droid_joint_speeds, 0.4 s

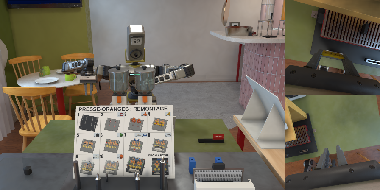R joints 129 75 -104 125 99 -93 49, 378 -300 221, 29 0 -96, 0 -100 0, 22. L joints 106 33 -110 127 79 -75 94, 375 97 71, 26 1 -96, 0 -100 -2, 59. Torso joints 233. Base. Camera 2046 116 762, -95 -3 -31, -3 100 -2

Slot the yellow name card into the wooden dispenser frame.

[0.00, 0.00, 0.00, 0.00, 0.00, 0.00, 0.00, 0.80, -0.04, -0.12, 0.03, -0.05, 0.00, 0.00, 0.08, 0.55, 0.000, 0.000, 0.000, 0.000]
